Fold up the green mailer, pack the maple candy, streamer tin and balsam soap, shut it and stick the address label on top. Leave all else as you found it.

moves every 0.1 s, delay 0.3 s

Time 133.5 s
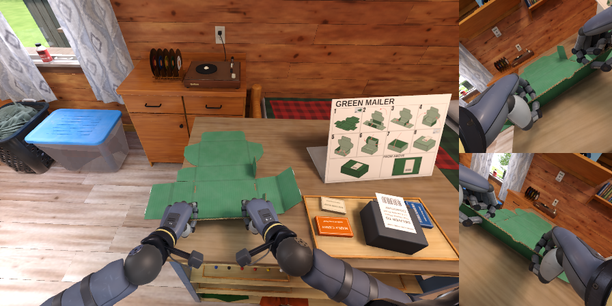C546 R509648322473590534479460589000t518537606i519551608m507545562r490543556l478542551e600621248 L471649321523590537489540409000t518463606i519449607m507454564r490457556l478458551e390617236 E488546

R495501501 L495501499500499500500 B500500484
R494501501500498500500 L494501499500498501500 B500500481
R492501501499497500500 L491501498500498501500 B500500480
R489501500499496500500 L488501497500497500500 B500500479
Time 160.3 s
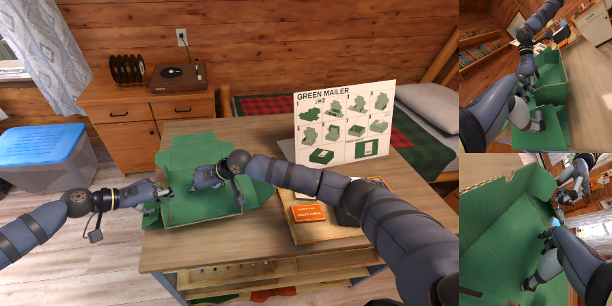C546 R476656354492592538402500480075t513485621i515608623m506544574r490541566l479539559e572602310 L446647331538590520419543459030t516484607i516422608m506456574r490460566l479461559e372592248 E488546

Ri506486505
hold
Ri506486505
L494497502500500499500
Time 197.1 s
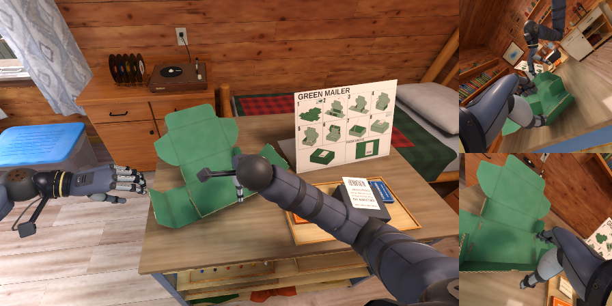C546 R504628340500600506493494600096t515488623i521605624m504607625r487607622l472604602e576616293 L431622324547585524415551487060t515491624i521416626m504416625r488415622l472413609e366582238 E488546

R501499499
R501499498
R501499498
hold
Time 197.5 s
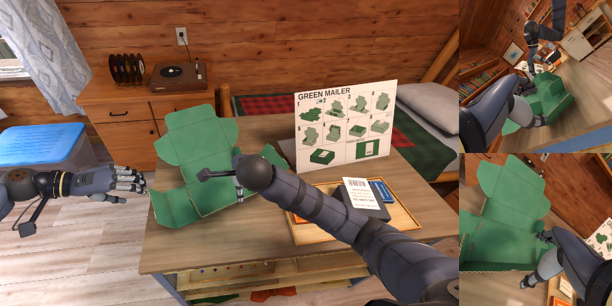C546 R504628340500600506493494600096t515488623i521605624m504607625r487607622l472604602e576616293 L431622324547585524415551487060t515491624i521416626m504416625r488415622l472413609e366582238 E488546

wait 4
Lt500503500i499496500m500506498r500502499
Lt500510501i497489500m500525487r500517494l501509501
Lt500517500i495486500m501536469r501538476l505533493
Lt500517499i495487499m502530456r502538457l507548470
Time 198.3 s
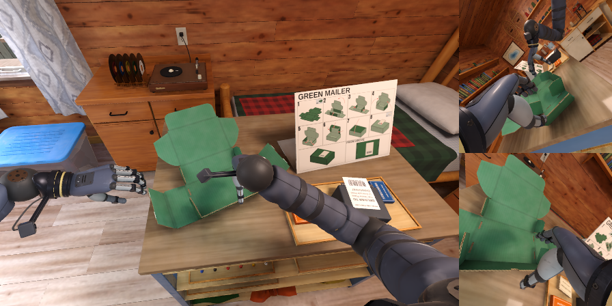C546 R504628339500600506493494600096t515488623i521605624m504607625r487607622l472604602e576616293 L431623324547585524415551487060t515491624i521416626m504416625r488415622l472413609e366582238 E488546

Lt500511498i497490498m502515466r504524457l505534456
Li499494498m501504483r502506471l504512463
Lm500501494r500501491l500500482
Lr500500498l500499493
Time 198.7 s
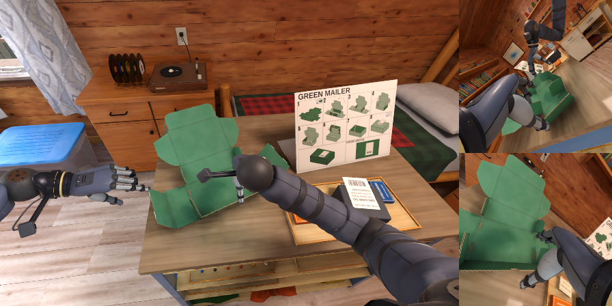C546 R504628339500600506493494600096t515488623i521605624m504607625r487607622l472604602e576616293 L431623324547585524415551487066t515507624i516400626m505453593r489453596l475449600e366582238 E488546

Lr500500498
Ri499501500m500494500r500499500 Lr500500498
Ri497501499m500474496r500482501l501494503 Lr500500498l500500498
Ri495501499m501449478r501452490l503467507 Lr500500498
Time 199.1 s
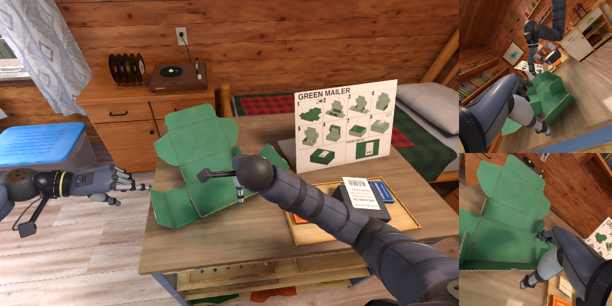C546 R504628339500600506493494600096t515488623i521605624m504607625r487607622l472604602e576616293 L431623324547585524415551487070t515512623i515396624m506457575r490460570l478462562e366582238 E488546

Ri495501499m502447455r502438461l507441489
Rm502468460r502458450l506444460
Rr501484459l502471453
Rm501498493l501496471
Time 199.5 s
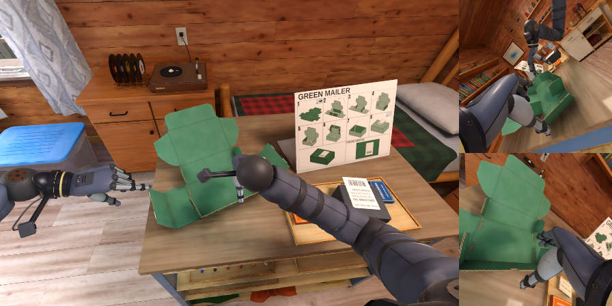C546 R504628339500600506493494600093t515488623i519604625m504588623r487594623l472600605e576616293 L431623324547585524415551487070t515512623i515396624m506457574r490460567l478461560e366582238 E488546

Rm500499494r501500494l501503492
Rr501500498l500501497
Rm500500497r500500498
Rt501506502i500498501l500500498 Lt500494501i500502501
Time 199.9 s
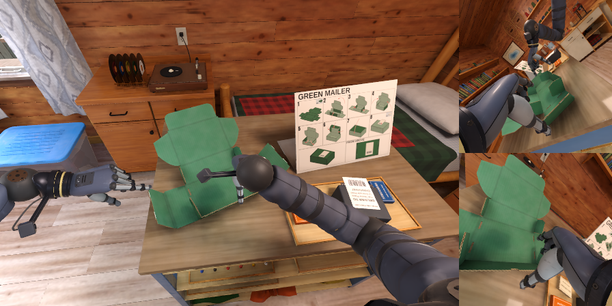C546 R504628339500600506493494600070t515488623i515602625m506544579r489540569l478538563e576616293 L431623324547585524415551487070t515512623i515396624m506457574r490460566l478461559e366582238 E488546

R502501499500497501500t501515501i500489500 L507500499498494500500t500485501i500511501
R504502498501495503500t500516498i500489500 L516500497496487500500t500485499i500512501
R506503498502494504500t500512496i500490495 L521500495495483500500t500488494i500512496
R506502498502493504500t500509491i500489485 L523500495495483499500t501489488i500511489
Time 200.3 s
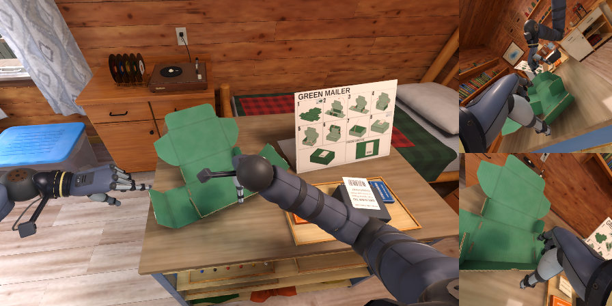C546 R504628339500600506493494600070t515488623i515602625m506544574r490540566l478539560e576616293 L431623324547585524415551487070t515511623i515396624m506457574r490460566l478461559e366582238 E488546

R506502498502493504500t501511485i501488483 L522501496495483499500t501490485i501512483e495487496
R506503499502493504500t501511487i501490488 L521501497495483500500t501490488i501510487e495483501
R505503499501494503500t501511492 L517500498496485500500t500495493i501509493
R503502499501496502500t499503499i500497498m500500499 L513499497497489499500t500497498i500503498
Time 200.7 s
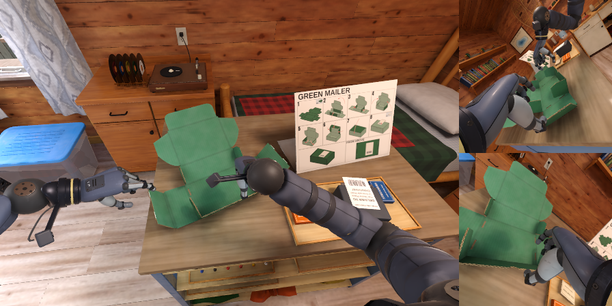C546 R506629339495600508485491598041t515508620i515584620m506544574r490540566l478539560e583616289 L438623323542586528420550465041t515491618i515415621m506457574r490460566l478461559e364580234 E488546

R502501499501497502500t499500499i500498500m500500499 L509500498497492500500t500498499
R502501499501497502500t500502498i501497499 L508501498497493500500t500494499i500504499m500500499r500500499e499488508
R503501499501497502500t501509497i501491498m500500498r500501498l501500498 L511500498498493499500t500496500i500502500m501500500r499500500e499493506
R503502499501497502500t501502500i500498501m500500501r500501500l501500500 L513500496497493499500t501496500i501505499m500500499r500500499e502506503
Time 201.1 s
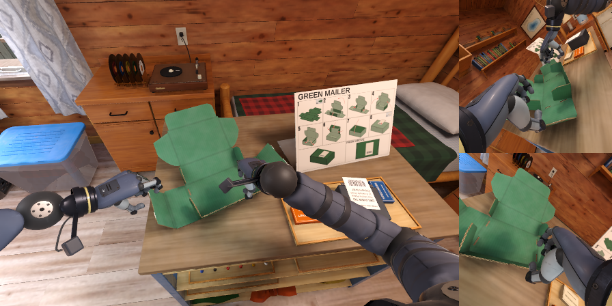C546 R507630338490599509477489597024t517520607i516575607m506544574r490540566l478540560e590614286 L445623322536588530430547447025t516482606i516427608m506457574r490460566l478461559e362574235 E488546

R503501499501496502500t500502500i500497500m500499500r500500499l501500500 L513499497497492500500t501500501i500500501m500500501r500500501e504518499
R503501499501496502500t500497501i499503501m500500502r500500501 L512500499497490500500t500498499i500504499m500500499r500500499e506526497
R504501499501496502500m500500501 L513500499497488500500t500501500i500498501m500500501r500500501
R504503499501495503500r500500501 L516500498496485500500
